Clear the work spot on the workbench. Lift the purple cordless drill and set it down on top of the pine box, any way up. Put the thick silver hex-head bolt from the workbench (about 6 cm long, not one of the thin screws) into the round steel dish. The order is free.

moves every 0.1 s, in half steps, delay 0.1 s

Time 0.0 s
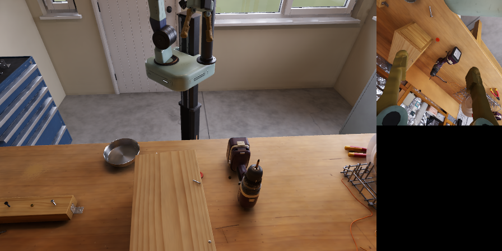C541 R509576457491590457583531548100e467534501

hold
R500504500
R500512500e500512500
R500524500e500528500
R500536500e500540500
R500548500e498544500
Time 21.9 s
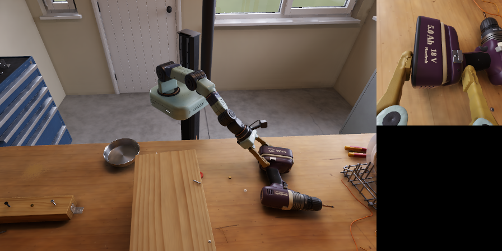C541 R580672401573561470463498407085e508615456

R496500532504504498500
R496500536504506498500
R494500538504506498500
R492502538506506498500
R492502538506506498500
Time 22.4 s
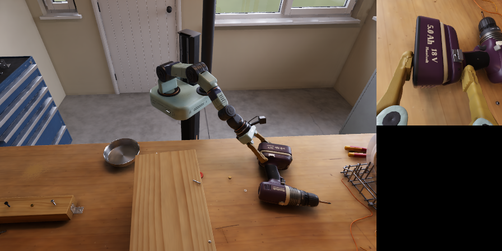C541 R580672406571561466458498409084e509609459

R492502538506508498500
R494502536506508498500
R494502532506506498500
R494502528504506496500
R495502526504506496500
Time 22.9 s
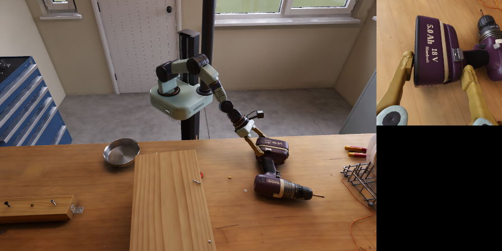C541 R579672414569562462453498412083e510603464

R495502524
R495502520506502498500
R495502514
hold
hold
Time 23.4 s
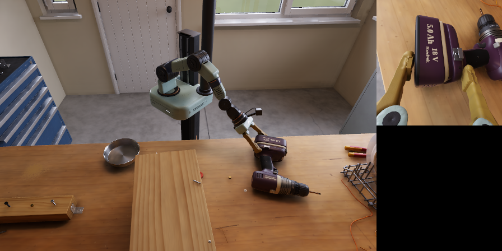C541 R578672417568562460450498413082e510601466

hold
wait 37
R500498502500500500500
hold
hold
R498500502
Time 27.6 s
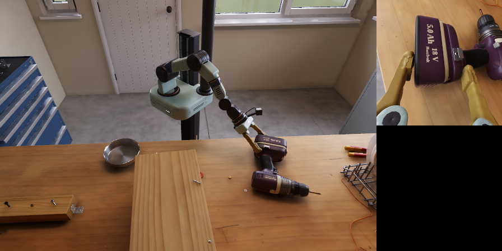C541 R578672417568562460450498413082e510601466

R500500502
hold
hold
hold
R500500502500500500516
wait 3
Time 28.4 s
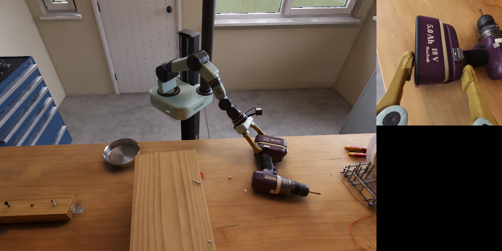C541 R578672417568562460450498413082e510601466

hold
hold
R498496500
R485484509504502498500
R469472520
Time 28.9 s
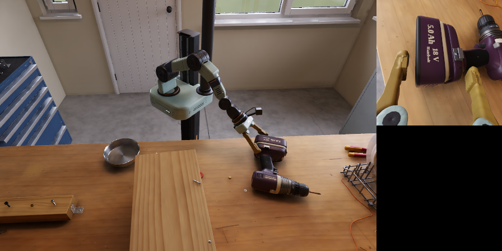C541 R578671418568562460450498413098e510601466

R463462524502500498500
R465460522
R479474515
hold
R500500500
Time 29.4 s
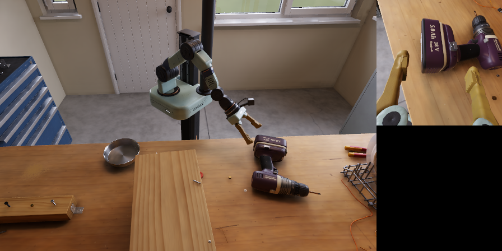C541 R570663423568562460450500414098e504591471

hold
hold
hold
hold
R496494496504504492460
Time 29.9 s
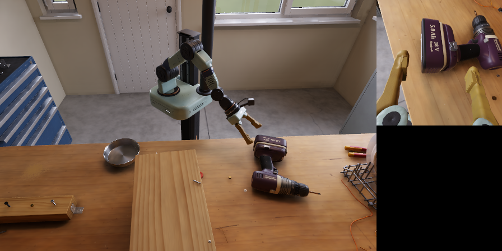C541 R570663423568562461450500413098e504591471

R491490489511510485460
R487486485517514479460
R489484483521514477500
R491486483523514475500
R491488485523514475460
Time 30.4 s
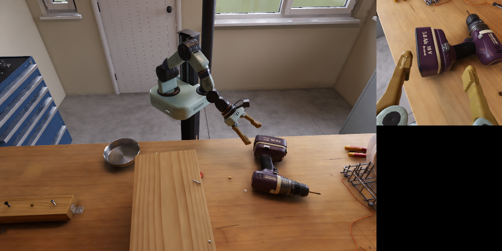C541 R568660419575554462443524422063e501591468

R493488486525514475482
R495488486525514475500
R495492486525514477500
R497494484525512477500
R499494484527510478500
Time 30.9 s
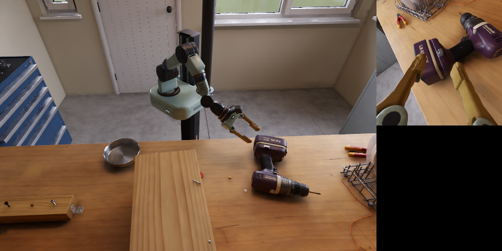C541 R566657415581546464442553438045e499592464

R499494484527510478500
R501496482527512478500
R503498482527512478500
R503500482527510478500
R503502480527510478500
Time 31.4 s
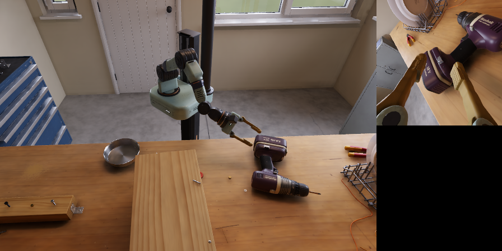C541 R567657410587537466451578460045e498597459

R505504478527510478500
R505504476527510478500
R505506476527510478500
R507508476527510478500
R507510476527508478500
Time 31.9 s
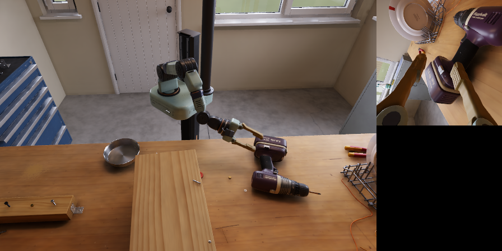C541 R569658404590527467467594487045e499605454

R507512476527508478500
R505512480523508479500
R505512484519506483500
R503506490511504491500
hold
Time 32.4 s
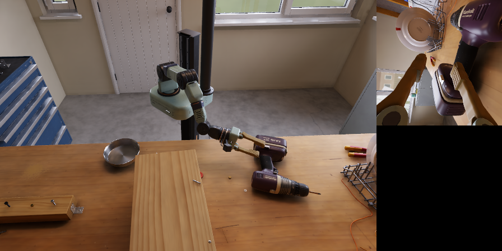C541 R570661399592518466483598506045e499613451

hold
hold
R500504502
R500518502e500518500
R500534500e500536500
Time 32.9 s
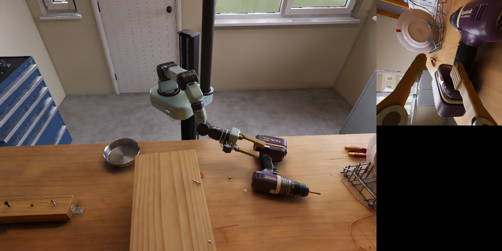C541 R570663399592518466483598506045e499615451

R500544500e500546500
R500546500e500548500
R500540500e500542500
R498526500e500528500
hold
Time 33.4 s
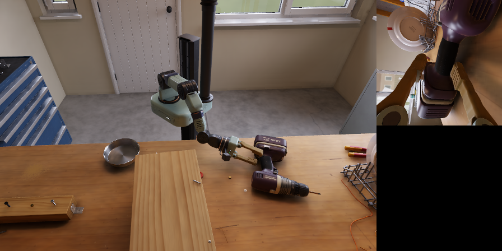C541 R570673399592518466483598506045e499625451

hold
hold
hold
R516508495
R533516488
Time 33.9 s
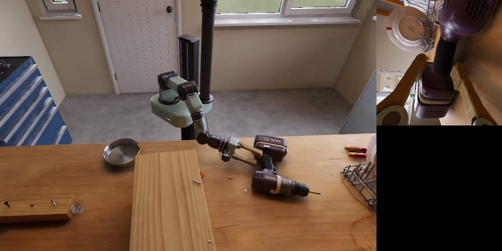C541 R571674399592518466483598506045e500628451

R543520486502498500500
R543518484
R537510486
R529504490
R525504491
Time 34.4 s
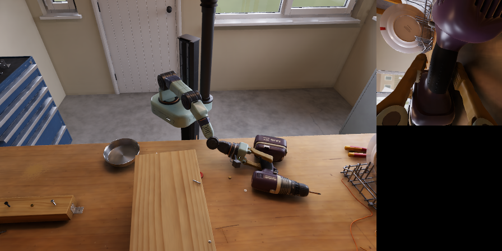C541 R581677395593518467483598507045e504640451

R520504493
R514504495
R508502496
hold
hold
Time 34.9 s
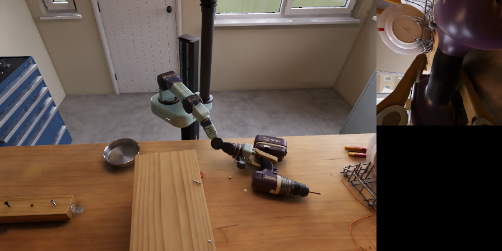C541 R584677394592518467483598507044e505644452

hold
R502502500498500498460
R502502500498500498460
R502504500500500500460
hold
R500492500500500498470
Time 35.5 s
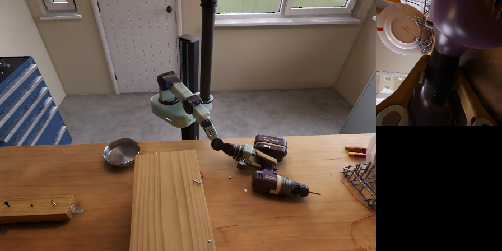C541 R585678394592518467483598507029e505645452

hold
hold
R498484502
R498474502
R496456502
R492442506
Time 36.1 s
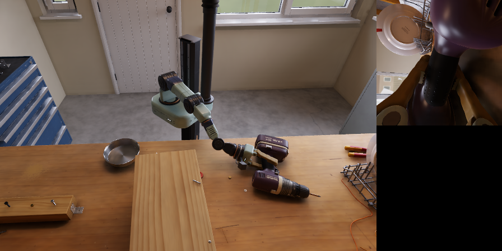C541 R586677393592520467481598508029e505640452

R485432511496500496500
R477424521
R468428530
R464440536
R459476550
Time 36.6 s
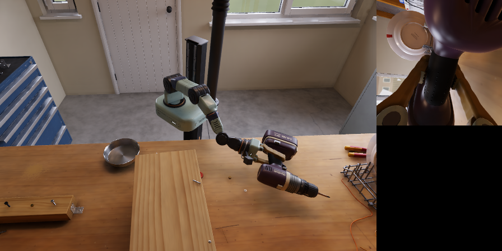C541 R588663387592517465483599503029e503626453

hold
hold
hold
R444574573521504519500
R446576571521504519500
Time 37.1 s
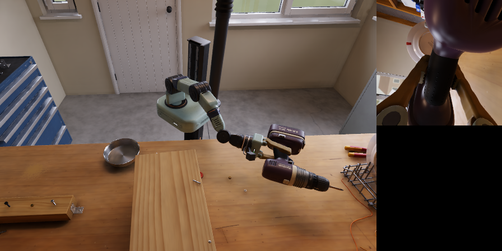C541 R588652384592507463493600501029e501621454

hold
R453584583
hold
R453584585515494521500
R449582587
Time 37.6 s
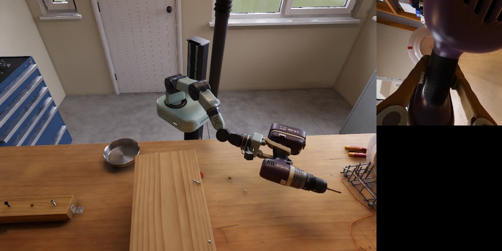C541 R587652383591507459494600504029e501620454

R445578591
R438572597
R434566600
R428558604
R426554606
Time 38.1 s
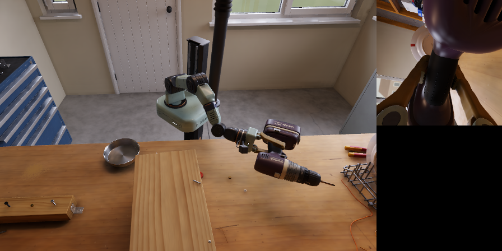C541 R581648389591507459493600501029e498611458

R424546606
R424542604
R424538598
R431536590
R439534581
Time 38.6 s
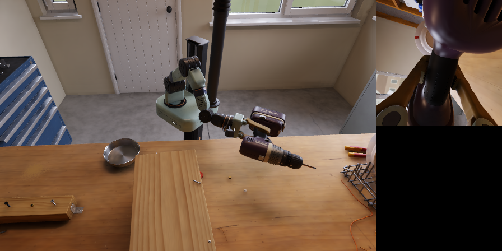C541 R570642400591510460489599501029e492601465

R448536569
R461538554
R474534539
R487526523
hold
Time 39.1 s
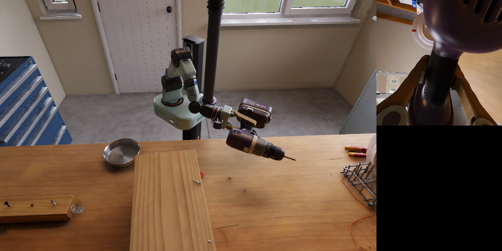C541 R561644412591518462485598510029e488596470

hold
hold
hold
hold
hold
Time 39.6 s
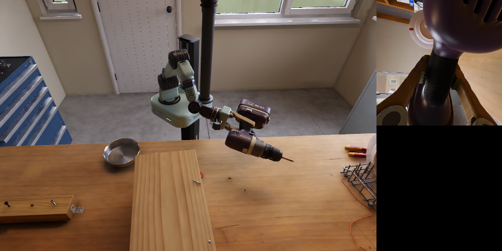C541 R561646412591518463484598510029e491599467

hold
hold
R489486509
hold
hold
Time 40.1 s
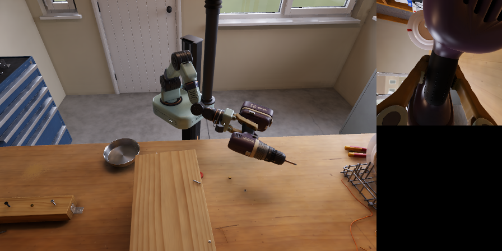C541 R564647410591519463483598511029e490598467

hold
hold
R485480513
R483476511498502496500
R482470507
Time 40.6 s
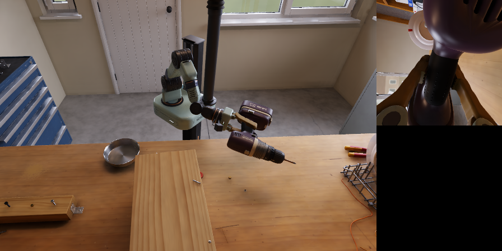C541 R562645410591519463484598511029e489597469

R482466505498502496500
R478458503498504496500
R474454498498506498500
R470448496500508498500
R468442494498510496500
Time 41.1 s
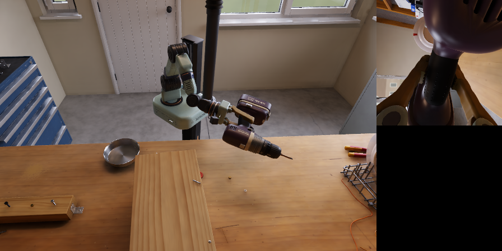C541 R557635409589520458484598512029e485592475

R461438490498512494500
R455436485498512496500
R447436477498516496500
R442434471496520496500
R436436464496522496500
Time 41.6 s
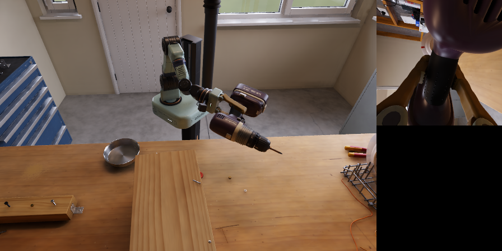C541 R545620404582519447487598514029e480589482

R432440458496524496500
R431448452496526496500
R429456448496528496500
R429462446496528496500
R427468446498528496500
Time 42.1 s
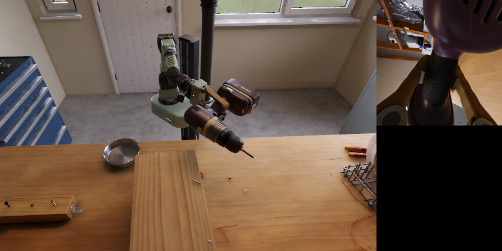C541 R528610392570517430492599515029e478588483

R423472447496528496500
R419474451496528496500
R417480453496528496500
R419484453496528496500
R424490458496526496500
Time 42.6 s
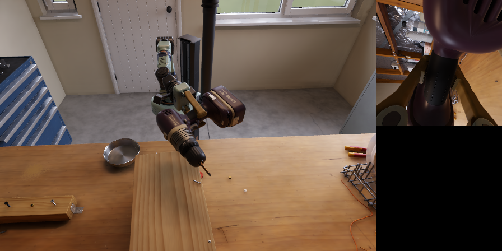C541 R509606377551515415497599516029e476590479

R432494462496524498500
R442498465496520498500
R452500469498518498500
R459502474498516498500
R465500478498512498500
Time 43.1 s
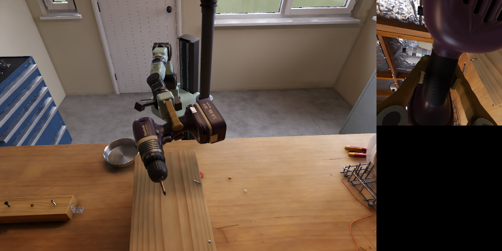C541 R493608365534514407502599515029e474593472

R471500484498510498500
R475498491496508500500
R480496497496506500500
R484492501498504498500
hold
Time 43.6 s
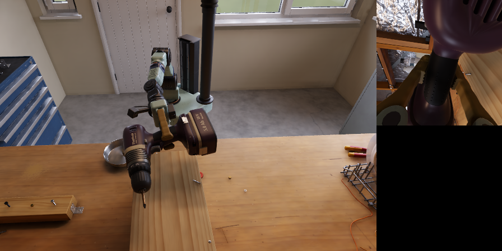C541 R487610359527514405503599515029e473596467

hold
R499488510496500500500
hold
R500488508496500500500
hold
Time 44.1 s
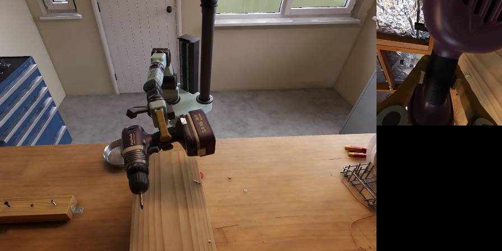C541 R486611358526514404503599515029e473596466

R499488510
hold
hold
R499494512
R501506512498498498500
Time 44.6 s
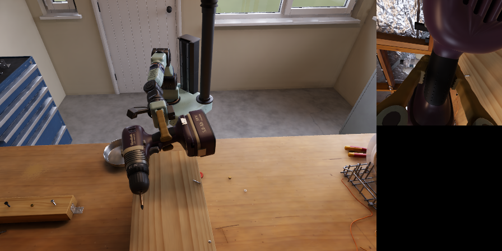C541 R486611358526513404503599515029e473596466

R503518510498496498500
R501526510498496500500
R499528510498498500500
R499528512
R499526514
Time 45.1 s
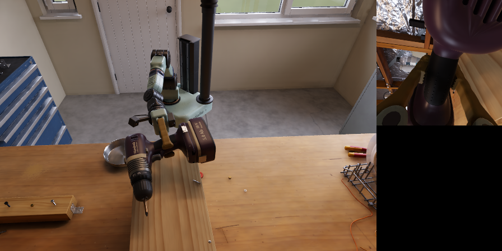C541 R487619359528513405503599515029e473597465

R497522514
R497518512
R495516510
R496512508496500498500
R495508510
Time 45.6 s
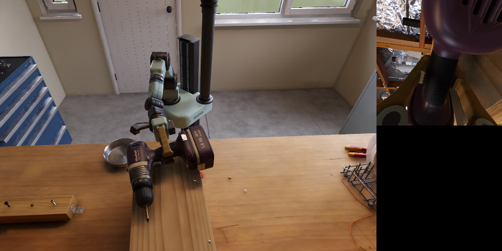C541 R486628359528513405503599514029e472599463

R497502510498502500500
R499494510
R501494510498500498500
hold
hold
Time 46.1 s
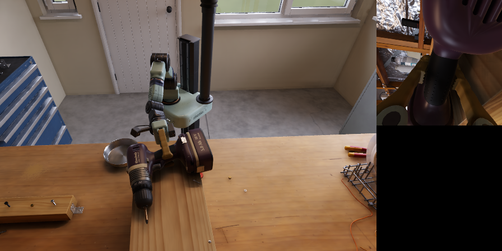C541 R486630359527512405503599513029e473600462

R500492508
hold
R500494508
R500496508
R500498508
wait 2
